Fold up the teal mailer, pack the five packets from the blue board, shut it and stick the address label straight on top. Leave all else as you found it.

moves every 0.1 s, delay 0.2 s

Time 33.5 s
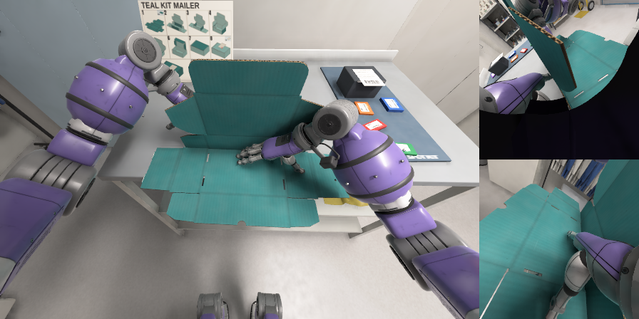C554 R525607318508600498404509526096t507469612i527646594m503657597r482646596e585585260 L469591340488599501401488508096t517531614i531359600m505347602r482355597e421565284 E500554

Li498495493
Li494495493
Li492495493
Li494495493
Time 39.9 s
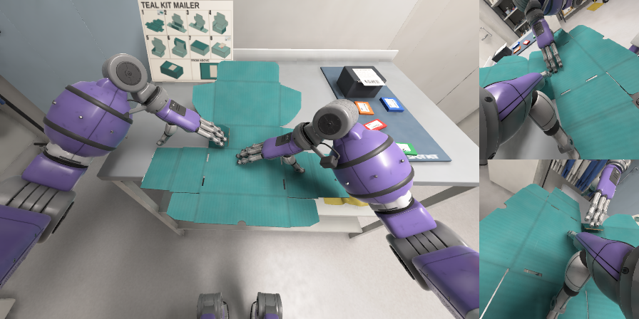C554 R525607318508600499404509526096t506469612i527647593m502657597r482646597e585585261 L463596332488599499401488494096t517531614i527356597m504346601r482356598e412570275 E500554

Lr500500499
Lr501499499
L499500501
L498499501r501499500
L492496500
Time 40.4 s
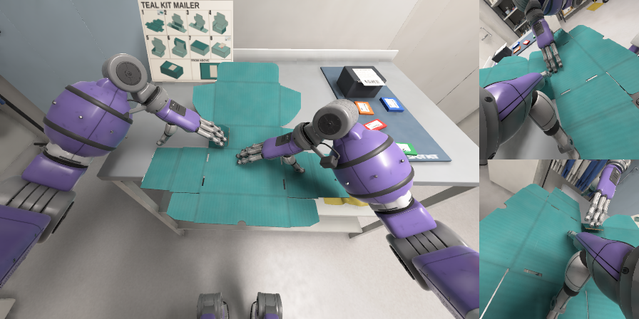C554 R525607318508600499404509526096t506469612i527647593m502657597r482646597e585585261 L463596332488599499401488494096t517531614i527356597m504346601r483355597e412570275 E500554

L485492499m500501501
L482490498m500501502r500501501
L481491499m500501502r499500500
L480495503r499500500
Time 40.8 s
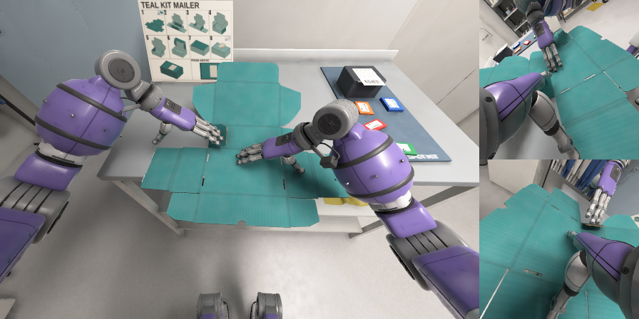C554 R525607318508600499404509526096t506469612i527647593m502657597r482646597e585585261 L458593331488599499401488494096t517531614i527356597m504347602r483354597e409568273 E500554

L479499507m500501500
L479502509m500500499
L480502509m500499498r500500499
L485501507
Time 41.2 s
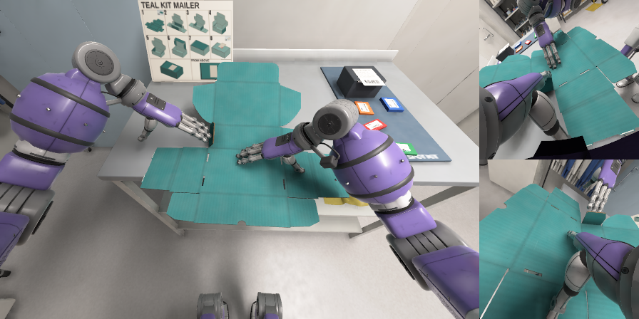C554 R525607318508600498404509526096t506469612i527647593m502657597r482646597e585585261 L450591333488599499401488494096t517531614i527356597m505348604r482355597e406566273 E500554

Lr500501500
hold
Lr500500501
hold
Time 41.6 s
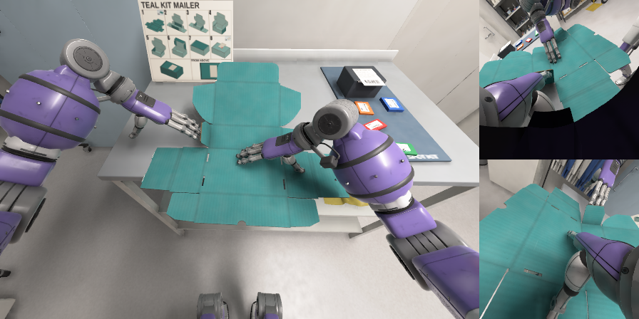C554 R525607318508600499404509526096t506469612i527647593m502657597r482646597e585585260 L445591335488599499401488494096t517531614i527356597m505347602r482355597e405565273 E500554

L500501501
L493493494
L484481483
L496481474r500500499e477489483
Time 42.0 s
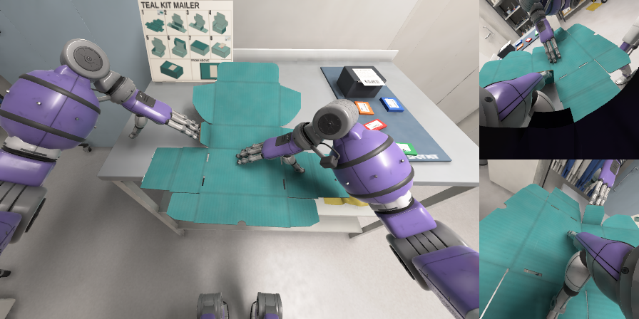C554 R525607318508600498404508526096t506469612i527647593m503657597r482646597e585585260 L444590334488599499401488495096t517531614i527356597m505347602r482355598e404565272 E500554

L522491470500501499500e485495486
L538502470r500500499
L542509473499501499500
L536523482499501499500
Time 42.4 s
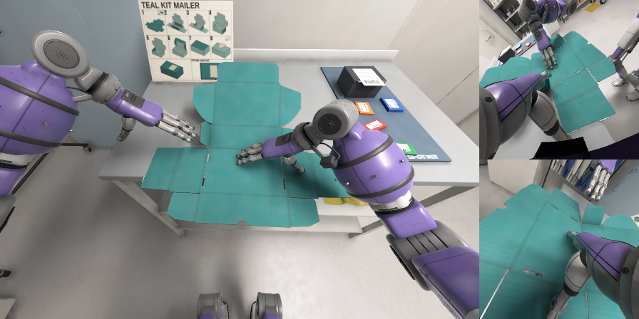C554 R525607318508600499404509526096t506469612i527647593m502657597r482646597e585585261 L447585323488599500401488495096t517531614i527356597m505347602r482355597e398563266 E500554

L529538492
L521541498
L515535500
L508525500
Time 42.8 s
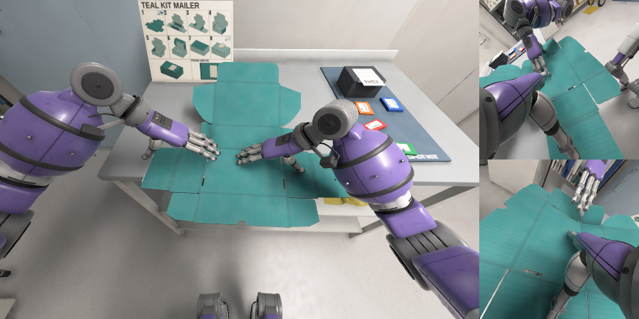C554 R525607318508600498404509526096t506470612i527647593m502657597r482646597e585585261 L462597316489599499401489496096t517531614i527356597m505347602r482355597e402571264 E500554

L503517501
L501513501
L500513501
R504500500 L500511500m499504506
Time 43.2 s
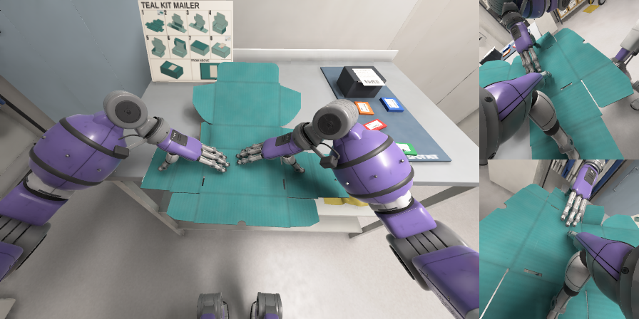C554 R525607318509600499404509526096t505470612i527647593m502657597r482646597e585585261 L465606317490600500401490496096t517531614i527356597m505344599r482355597e404574262 E500554

R508489499 Lt500499501m498505507r500500501
R514480499t489502499i500499501m504496505r500499501e504493506 Lt502497502m497507510r501501502
R517477499t491501499m509498502 Lt505497502i500501501m497510512
R528479499499499499500m505503497 Lm496507509r501502502
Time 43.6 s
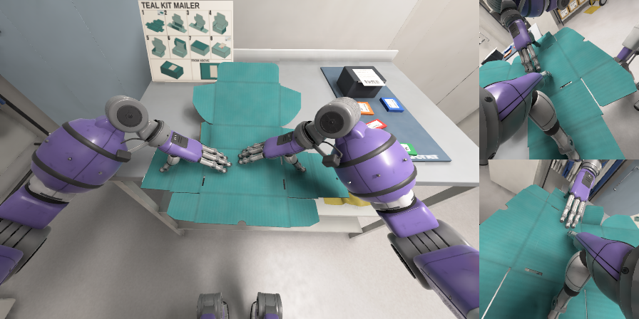C554 R528604317510599498404510526096t503472613i527647593m500650605r482646597e586584261 L465607317491600500400491496096t517533613i527356596m505343598r482355597e404574261 E500554

R542484499m500502498 Lt505497502m496507508
R550486499m497502498 Lt505498502m496503504
R552487499500499499500
R552487499500498499500e534475486
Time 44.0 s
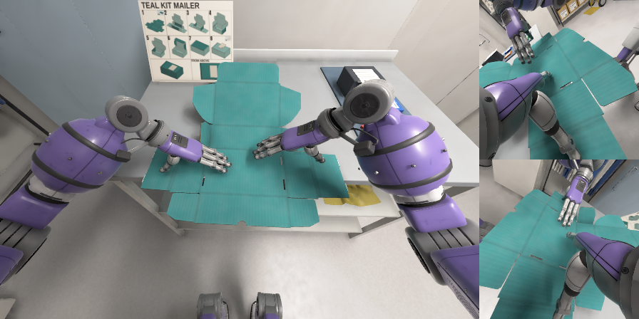C554 R545595316511599497404511525096t495474613i527643597m505653603r482645598e595578259 L465607317492600501400492497096t519533612i527357597m504344599r483356598e404574261 E500554

R552487499e533473486
R553486500499499499500e526476486
R551487500e521478488
R547490504499498500500e520475491
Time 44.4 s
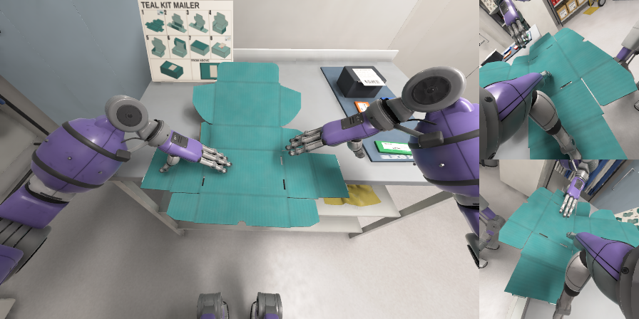C554 R564589316512599497404512523096t495474613i527643597m504653602r482645598e608568253 L465607317491600501400491497096t520533613i527357597m504343598r483356598e404574261 E500554

R543496510500498500500e513479498
R530506524500497499500
R516518538500496499500
R507525546500495499500
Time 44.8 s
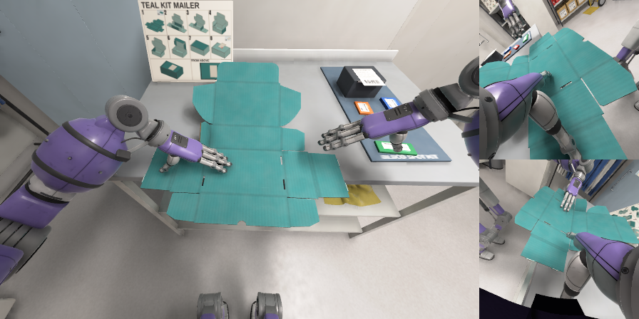C554 R584587319512599498403512521096t495474613i527643597m504653602r482645598e613561253 L465607317491600501400491497096t520533613i527357597m504343598r483356598e404574262 E500554

R505526547500495499500
R502518533
R499508515
R499502504501499499500
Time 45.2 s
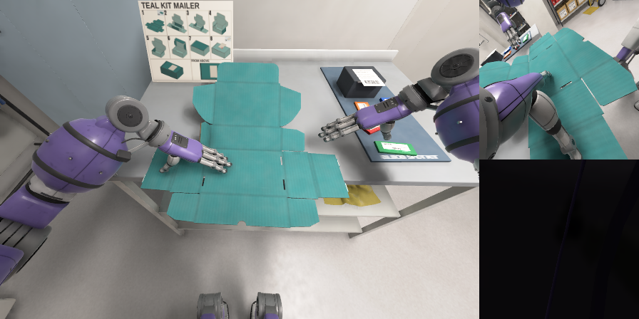C554 R587597337512599497402512514096t495474613i527643597m504653602r482645598e603561268 L465607317491600501400491497096t520533613i527357597m504343597r483355598e404574261 E500554

hold
hold
hold
hold
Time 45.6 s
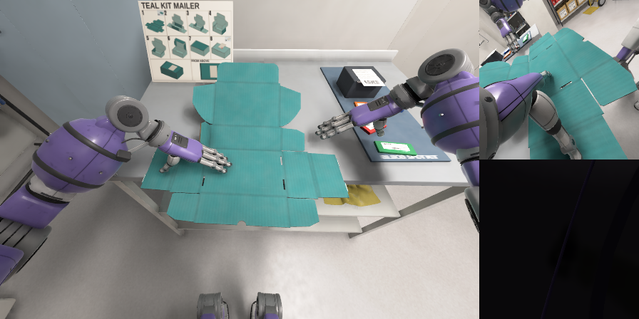C554 R587597339512599498402512513096t495474613i527644597m504653602r482645598e603561269 L465607317491600501400491497096t520533613i527357597m504343597r483356598e404574261 E500554

hold
R500501502
hold
hold
hold
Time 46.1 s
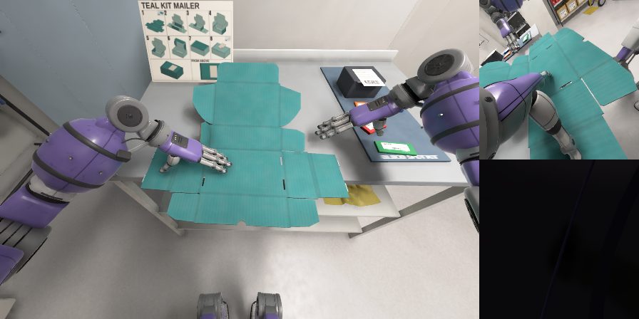C554 R587597339512599498402513513096t495474613i527644597m504653602r482645598e602561270 L465607317491600501400491497096t520533613i527357597m504343597r483356598e404574261 E500554

R481511506
R464521510500499500500
R462519508
R472509502500500500500
R482497494500502500500i500505494m502502497 Lt498498501m501502502r500500499
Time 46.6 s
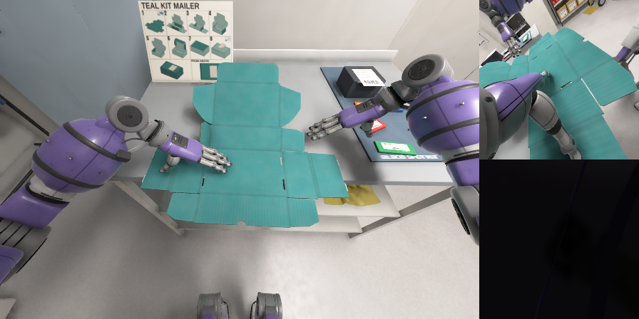C554 R578603341513599498402513512096t495474613i527644597m504653603r482645598e598565272 L465607317491600500400491497096t520533613i527357597m504343597r483356598e404574261 E500554

R487489487i502505494m507507491 Lt493496503m503500500r499499499
R490484485500500500500i502505493m513508490 Lt489495503i500499499m504498497r498499499
R486484485i501502497m514512487 Lt488494503m505496494
R485485486i499498502m514512484 Lt488494503i499500500m505497494
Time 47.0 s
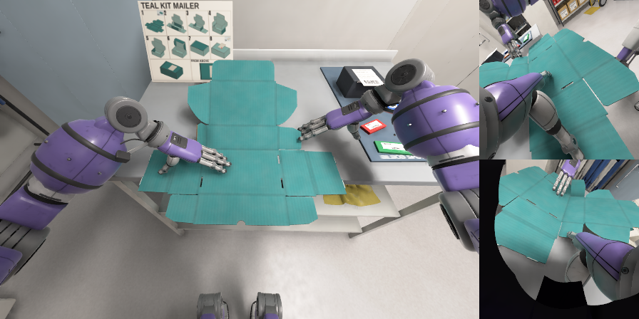C554 R572600338512599498402512517096t495474613i527646594m499646609r482645598e599566268 L465607317492600500400492496096t523534612i527357597m504342597r483355596e403574261 E500554

R485485487i495494508m509511484 Lt493494504i500501502r499502503
R483488489i492490513m503508487 Lt497496503i500503504m499500500r500504506
R480490490i489489513m499508488 L500507501
R477494491i487489513m496508488
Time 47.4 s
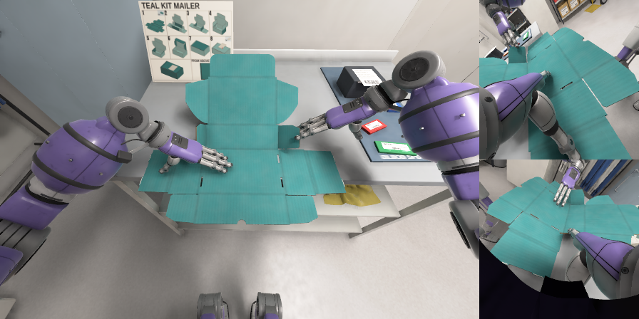C554 R566593332512599498402513516096t495474613i530649589m508652603r482645598e601567266 L465608316490600500401490495096t519533612i527355595m508340593r481353596e404574261 E500554

R475498494i487488512m497512484
R473503497i490488513m502513485
R474507500i495488513m510513485
R475513501i501488514m514514486r502502498
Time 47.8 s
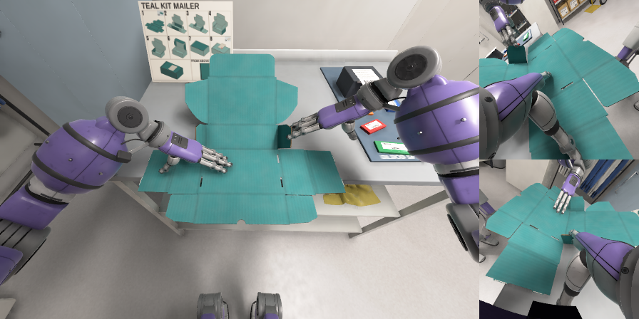C554 R556590329511599499402511517096t495474613i522649589m496643610r481644599e599569267 L465608317491600500401491495096t520533612i527356596m507340593r482354597e404575261 E500554

R478514504i506494506m514508489
R484511505i507504497m510499501
R491508504i504506494m503495507r500499500 Lt483495501i500501501m496505507r501499498
R496505503i502505495m493495508r499499501 Li501500500m494506509r501496495
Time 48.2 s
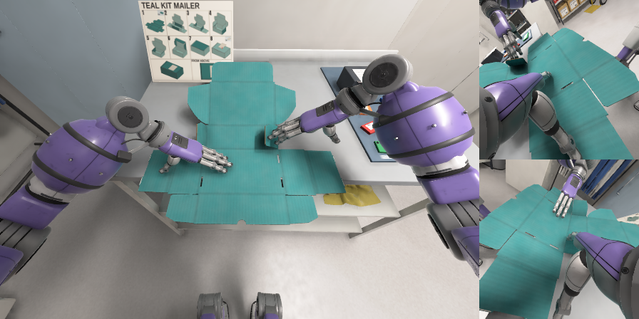C554 R548595330512599498402512515096t495474613i523637603m512659594r483646597e594571269 L465608317491600500401491496096t520533612i527356596m507340593r482354597e404575261 E500554

Ri501502497m490496507r499499501 Lt486496502i501500499m493507509r502496493
Rm492499502r498499501 Lt494497502i501500499m493506508r501499497
Rm493498501r499499500 Lt494496502i501500499m493508510r500503504
Rm493504494r500500499 Lt490493502i501502503m494510512r499504506
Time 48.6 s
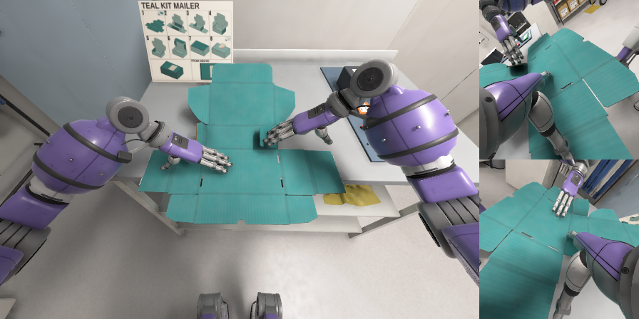C554 R546596330512599498402512515096t495474613i526643597m506654602r482644598e593572270 L465608316490600500401490496096t508532612i527355594m504341594r483351591e404575261 E500554

Ri500501500m493505493r501501499 Lt485494500i500502503m501504505
Rm496505493 Lt480492499i499504505m505505506r500503504
Rm501505493 Lt483494498i498505506m507508509r500504505
Rm506505493 Lt487495499i498506507m507513515r499506507
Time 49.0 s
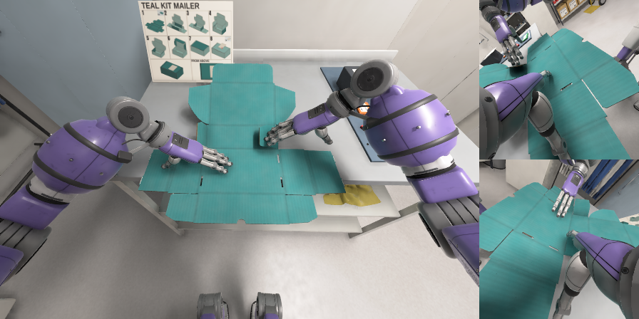C554 R546596330512599498402512515096t495474613i527644596m499654601r482645597e593572270 L465608317491600500400491496096t496529611i527355595m503341594r483353595e404575261 E500554

Ri500501499m510505493 Lt493496499i497506508m507513515r498507507
Rm511505492 Lt495497499i496506507m506513514r497506505
Rm508504492 Lt494496498i495505505m504514514r496504503
R501499500m499500499 Lt497499500i499497495m498505506r500498497
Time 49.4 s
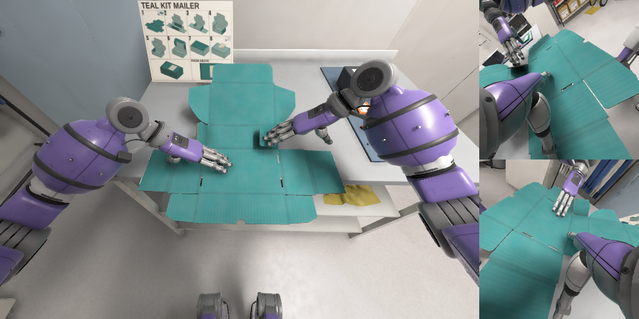C554 R546596330512599498402512515096t495474613i527644596m507658596r482645597e593572270 L466607317493600501400493496096t484525609i527358599m506344598r483356599e404575261 E500554

R504498500i500500499m494497504r500500501 Lt498500500i499495494m497506508r502497498
R510494498m493498503 Lt501501500i500496493m496509510r503499500
R515490497i500501498m494501498 Lt503500502i501498497m496513515r503501502
R518489497i501503496m493505493 Lt504499502i501500500m496513514
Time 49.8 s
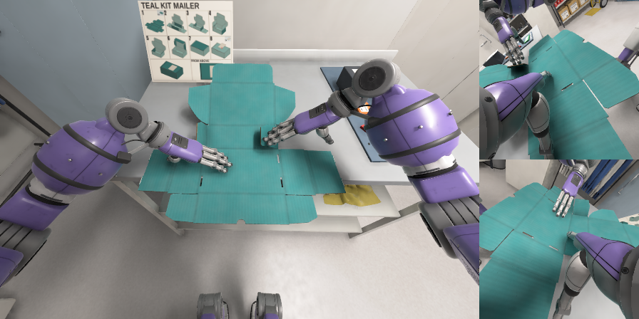C554 R548595330512599498402512515096t495474613i526643598m507655600r482645597e595571269 L465608317492600501400492496096t479522608i526353593m504342596r483354596e404575261 E500554

R519491499m493505492r500501498 Lt504499502m497513515r502502502
R520496502m498504493
R522500504i500502497m503499501r500502497 Lt499501499i500501501m501504505r498501500
R521502505r500504495 Lt497500499m502500500r497500500
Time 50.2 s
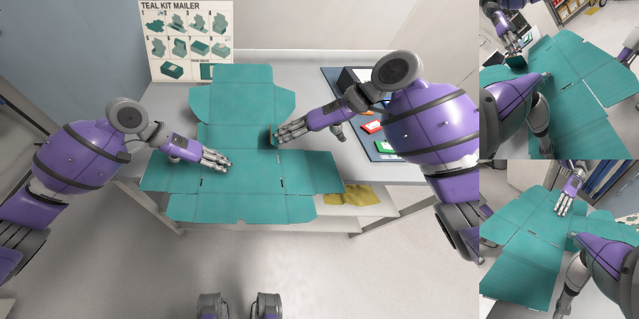C554 R555591329512599498402512515096t495474613i527644596m500658596r482644598e599568267 L465608317493600501400493497096t481523608i527354594m504343598r484355597e404575261 E500554

R520502506m503500500 Lt495499498m502498497r495500500
R513501504 Lt496497499i501497495m502501500
Rm501502497r500500499 Lt498497500i501495493m502502503r496503503
Lt501499501m501507509r498505506
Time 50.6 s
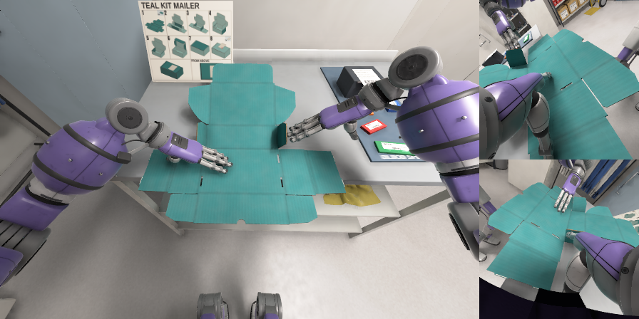C554 R564592331512599498402512515096t495474613i527644597m504654601r483647595e601567266 L465608317492600500400492496096t477523607i527355595m505340594r481353595e404575261 E500554

Lt503502501i500500501m499507509r502502503
R500501501r499503496 Lt506503502i499503504m499511513r503504505
L498506500t508502503i499504506m499513515r504504504
R500501501e499496499 Lt508500504i500503504m498513515r503503503e503497500
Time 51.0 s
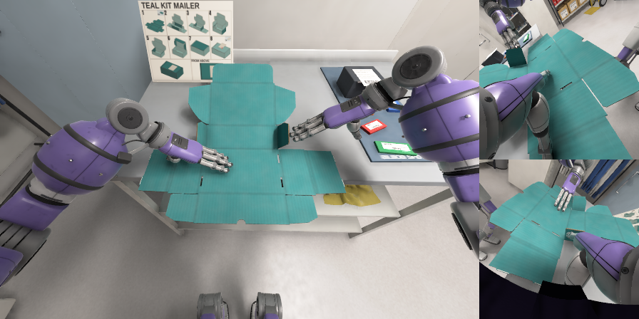C554 R564592331512599498402512515096t495474613i527644597m504654602r483644599e601567266 L465608317492600501400492496096t477523607i527352592m505341595r482353596e404575261 E500554

Rr500502498e499492497 L498507499t507499504m498513515r503503503e504493499
R500502500e498489495 Lt504499502i500501500m497513514r502504504e504489497
Rr500500499e497488495 Lt502499501i500499497m496514514r500504504e504487496
Rr500498502e496486495 Lt496499499i500501501m499504505r498500500e505485496
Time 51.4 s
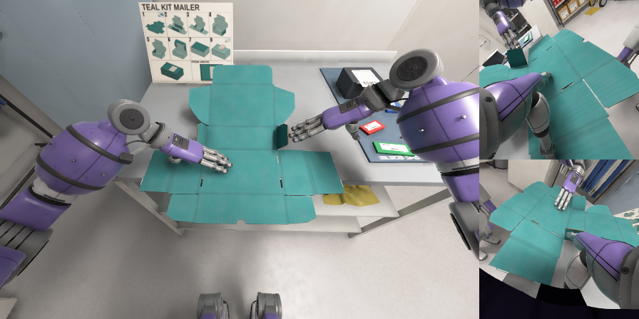C554 R564596332512599498402512515096t495474613i527644597m504654602r482647595e600568266 L466611318493600501400493497096t483525609i527356596m505343597r484356598e405576261 E500554

Re496485495 Lt494498498m499507508r497498499e506485496
Re496485495 Lt491496497m499509511r497500500e506485496
R500500500r500499501e496486496 Lt492495498r498501501e506485497
R500499501e496487497 L497506499t497497500i499503503m499511513r499503503e506487498
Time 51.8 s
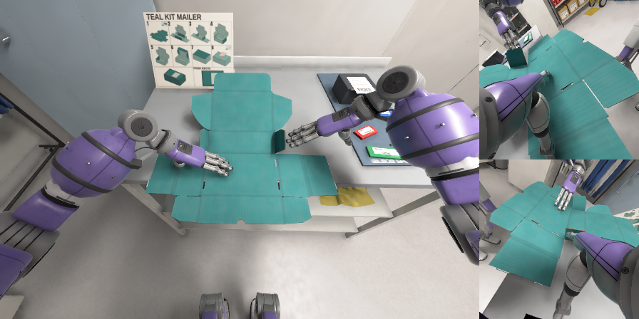C554 R564604334512599498402512515096t495474613i527644597m504654602r482646597e599569266 L465620320493600501400493497096t479524607i527355595m504342596r482354596e406577261 E500554

Re497489498 Lt503501502i499504504m499513515r500503504e505490499
R499500501 L497505500t506504502i499504505m499513515r501504505
L497506499t506503501m499513514r502504505
R500500500 L497507499t507503501m499513514r503504504
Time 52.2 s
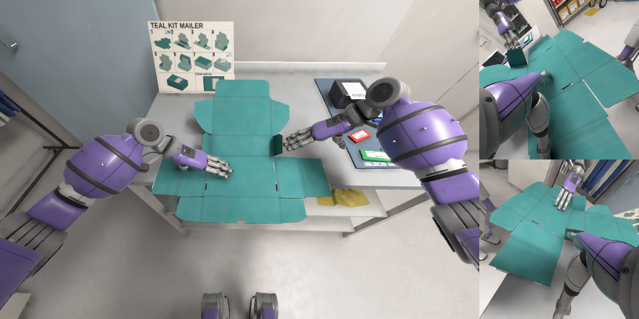C554 R564610337512599498402512515096t495474613i527644597m504654602r482645597e597571268 L465626322493600500400493497096t476521607i527357597m504343597r481355597e408579262 E500554

Lt508502502i500502502r503503503
Li500501500m499514514r503501500
Lt501501501i500499498m498514514
Lt497500499i500498497r501499498
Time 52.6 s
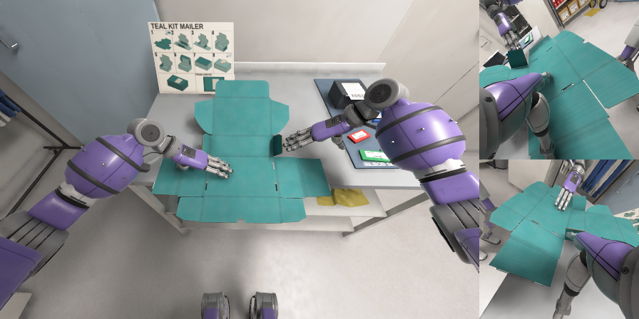C554 R564610336512599498402512515096t495474613i527644597m504654602r482645597e598571267 L466626322494600501400494497096t483525608i527358599m505344599r483356599e408579262 E500554

R499499501 L494509498498499508500t494498498i500497496r499498498
L492512498497499510500t498499499i500499500m500504505r498499500
R499499501 Lt500499501i500501502m500509510r497502504
L495510498498499508500i500504506m500513515r496505506
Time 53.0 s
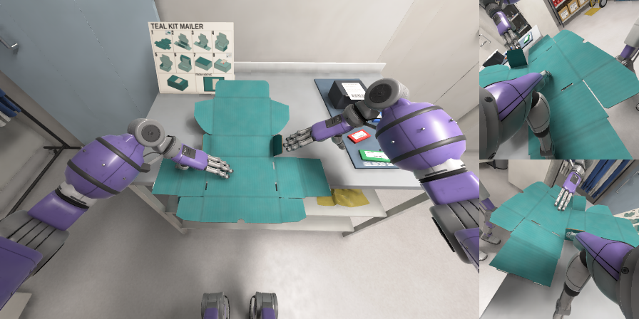C554 R564610337512599498402512515096t495474613i527644597m504654602r482645597e598571268 L465626322491600500400491496096t479524607i527354594m504341594r483353594e408579262 E500554

L496510498t502500501i500508509m500513515r495509510
Lt503498502i500509509m500513515r495510510
R503499501 L495510499i501506506m500513515r495510510
R518490498 L494507499t501499501i501507507
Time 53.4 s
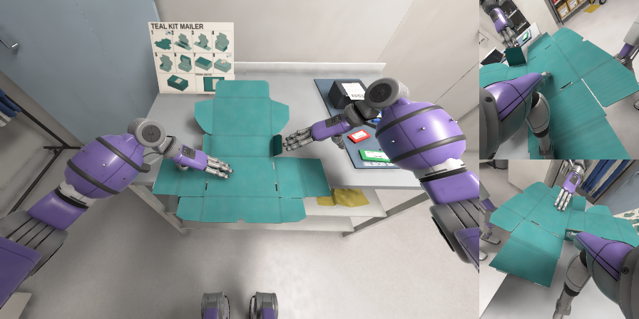C554 R564610337512599498402512515096t495474613i527644597m504654602r482645597e598571268 L465626322491600501400491496096t480524608i527355595m504341594r482354596e407579262 E500554

R535480495 L494503499t499501500i501508508r496510509
R541477490501501500500 L495499499t497501498i501508508m501512513r498510509
R537482484500502501500 L496497499t498501499i500505506m501511513r502507507
R526494470500504503500 L500497502t500504498i499501502r506502503
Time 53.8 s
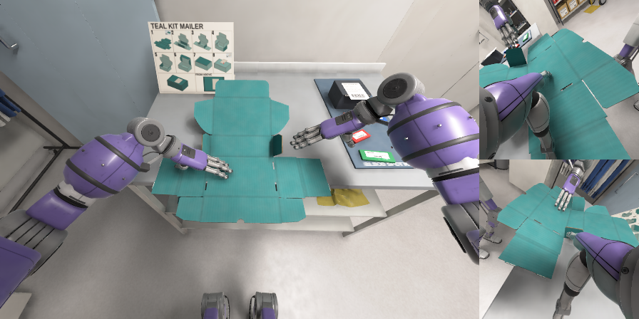C554 R576603334512599499402512516096t495474613i527644597m504654602r482645597e604567264 L465624322490599500401490496096t481520610i527360600m504345600r478359601e407579262 E500554

R514506457501506504500 L505497505498500505500t501502499i498497497m501508509r509496497
R510512449502507505500 L515499510498501504500i498492491m500508509r510492492
R508512449501506506500e517494438 L522502515i500494494m496505505r503492491
R508512450501506506500e508499440 L517506511i501498497m493500499r497497497
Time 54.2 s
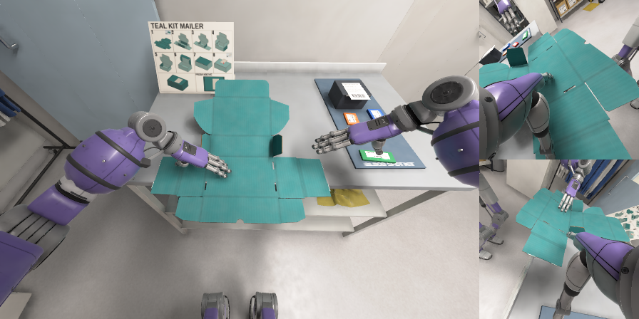C554 R584603320508600499403508522096t495473613i527644597m504654602r482645597e614565244 L466622323487599499401487496096t480523609i526360601m507350606r486359602e410578266 E500554

R508513450501506505500e500505440 L507509505500500503500m491495493r494500500
R508514448500506505500 L500512500i501499498m490495493r495499499
R509513450500507505500 L498511500i501496495m491495493
R509514449500507506500 L499511500m495495492
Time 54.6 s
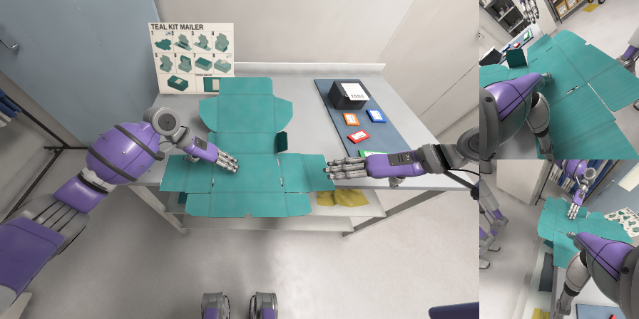C554 R587608299500600502405499531096t495473613i527644597m504654602r482645597e615567218 L472624327488599499401488497096t480524608i526358599m503346602r484354597e415579269 E500554

R507514451501507506500 L499511500i500495493m500495492
R496519456501507506500 L499511500i500496493m507496493r500499499
R484526464502506506500 L499512499i500496493m512497495r499498497
R474530472503506506500 L500511499i500496493m514500499r498498497
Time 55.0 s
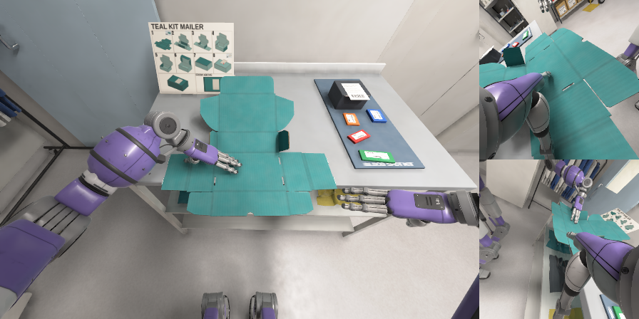C554 R590613278491599505409490541096t495473613i527644597m504654602r482645597e604571195 L472626327488599499401488497096t480524608i527353593m499339591r483351593e415580269 E500554

R468532475503506507500 L500511499i500496493m514504505r497499497
R466533477503506507500 Lt500499501m510508511r496500500
R465533477504506507500 Lt499498501i499498496m505511516r496502503
R466532477504506507500 Li499499499m499511516
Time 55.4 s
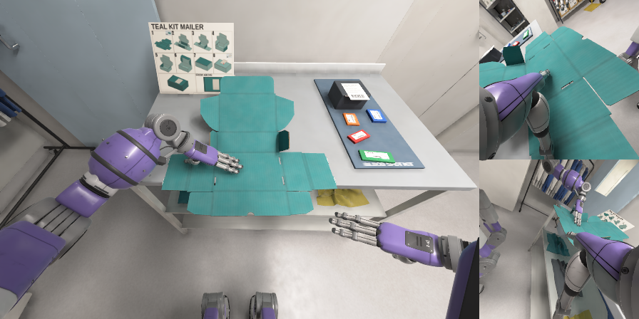C554 R578626265482598511415479548096t495473613i527644596m504654602r482645597e587576181 L472627328489599500401489496096t480525607i528350587m509337587r482348588e415580268 E500554

R465531479504506507500 Lt498497501i499502503m493511516r498504506
R462525490503506505500 Li500504506m489512516r501506508
R459516505502505503500e483502496
R456510516501503502500e495502501
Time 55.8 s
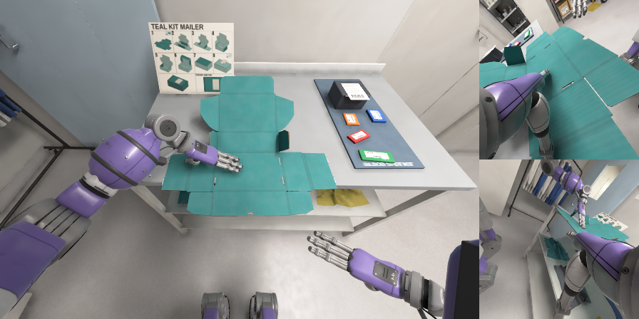C554 R562639257474595519422468554096t495473613i527644596m504654602r482645597e570579173 L472627328490599500401490496096t479525607i527350588m507337589r479349590e415580268 E500554

R454508520500503501500e499505505 Lt502499502i501508510m497512516r507507509
R453506523500503501500e495510508 Lt503498502i502510511r510510511
R452505524501503501500e494513512 Lt503498503i502511513m495512516r513512513
R452505524501503501500e493514514 Lt503498503i502513513m493513515r512513513
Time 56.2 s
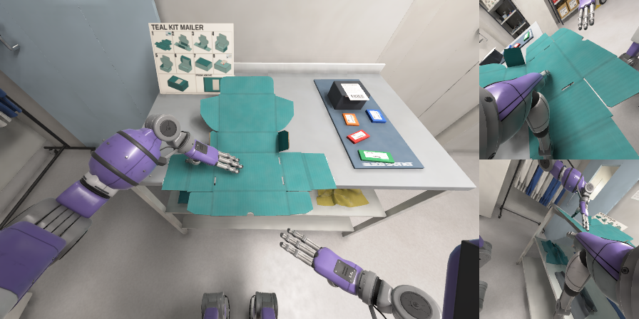C554 R543644263473594521426466558096t495473613i527644596m504654602r482645597e568581175 L473627328491600501400491497096t479524607i527353592m506339592r480351593e415580268 E500554

R456505522500503500500e495514515 Li501513513m491513515r509512512
R472502514500502500500e498509510 Lt502498502i500511511m489513515r504512512
R490500505
hold
